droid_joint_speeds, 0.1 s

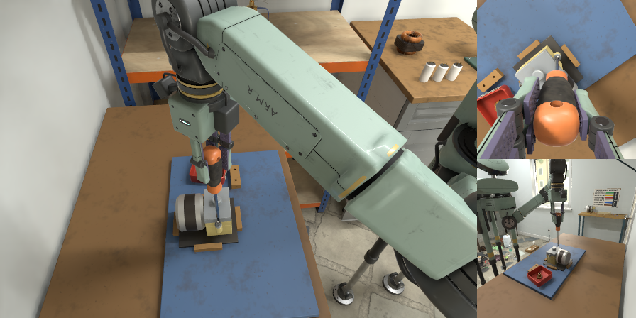R joints -41 120 70 89 58 108 -12, 676 -101 259, 0 0 -100, 73 69 0, 31. Torso joints 617. Camera 710 239 632, -16 -67 -73, -97 23 0

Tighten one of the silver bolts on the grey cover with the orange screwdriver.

[-0.01, -0.01, -0.01, -0.01, 0.00, 0.02, -2.12, 0.83, -0.003]
